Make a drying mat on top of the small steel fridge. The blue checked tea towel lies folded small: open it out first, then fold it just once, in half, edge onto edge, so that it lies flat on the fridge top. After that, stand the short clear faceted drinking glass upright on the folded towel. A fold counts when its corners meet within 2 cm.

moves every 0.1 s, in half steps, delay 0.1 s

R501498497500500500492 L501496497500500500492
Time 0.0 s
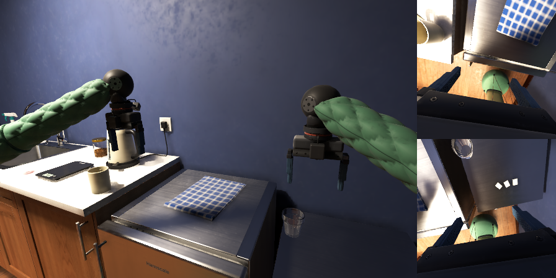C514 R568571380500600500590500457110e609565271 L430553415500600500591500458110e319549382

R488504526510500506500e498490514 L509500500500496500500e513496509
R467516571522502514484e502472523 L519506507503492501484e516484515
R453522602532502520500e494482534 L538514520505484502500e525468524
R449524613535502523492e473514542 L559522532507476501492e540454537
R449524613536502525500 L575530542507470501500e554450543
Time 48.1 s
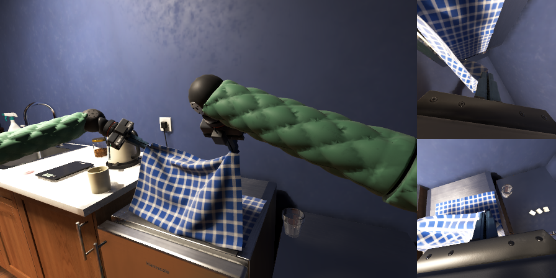C514 R516549399531574559588500453002e588539283 L437556444587550504533438571002e309545345

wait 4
R504494503 L503492501
R506488508 L505488506
R510482515 L508484516
R514480520 L511486523499500503500
R517492527498500501500e498486519 L514496529495498504500
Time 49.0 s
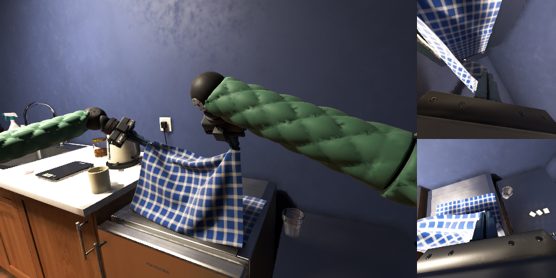C514 R518546402531574559588500453002e588538284 L438554446586550503533438571002e311545346

R519510531496500502500e495490518 L518510529494498505500
R520528533495500504500e491500513 L518526529491498509500
R521542534495500504500 L518536529490498511500
R519552535495500503500 L516542528488496512500
R519558535495498503500 L516544528487496510500
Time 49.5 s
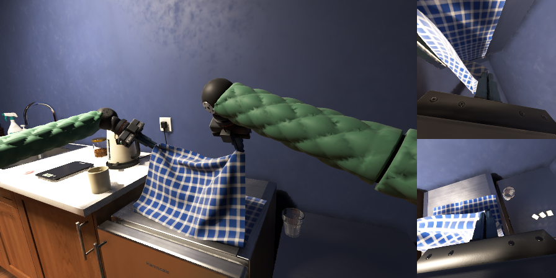C514 R523553411530577556588500453002e588537287 L442561455583556500536446576002e318545354

R521560534495500504500 L515542526489498510500
R521560534495500504500e481508516 L514542524490498511500
R522562536495500503500 L516544524488496512500
R522560536495500503500 L514544524488496512500
R519562535495500504500 L515544526490498511500
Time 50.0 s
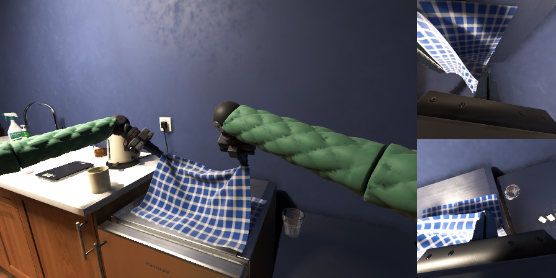C514 R528570422528581551588500453002e584540289 L446573463577564496538459583002e328545361

R519558535495498504500 L515546526490498511500
R520558533495498503500e474504525 L517548527490498511500
R519558531495500503500e472502529 L518550529490498511500
R519554531495500503500e470504530 L518552529490498511500
R519552531495500504500e468506531 L517550527492498511500
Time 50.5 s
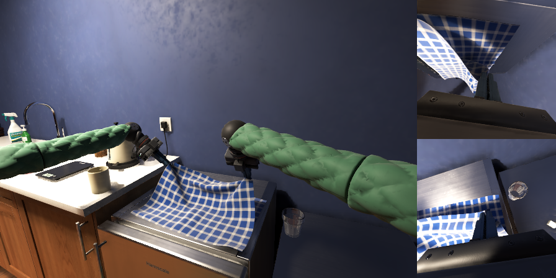C514 R533587431525585547588500453002e578542292 L450587471571570490541471587002e341545368

R516552530495500504500e466504532 L517548527494498510500
R516548528495500504500 L515546526493498508500
R514544524495500503500 L514540524
R512538521496500502500 L513536518497500504500
R509526514498500501500 L508524512
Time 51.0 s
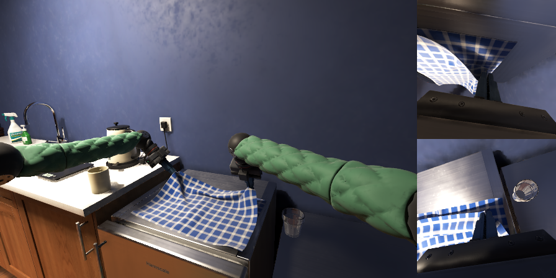C514 R537600440522588543588500453002e572543297 L454600479567573486541480589002e355544374

R506516508 L505514506
R502506504 L504502503
hold
R501496497498500501500
hold
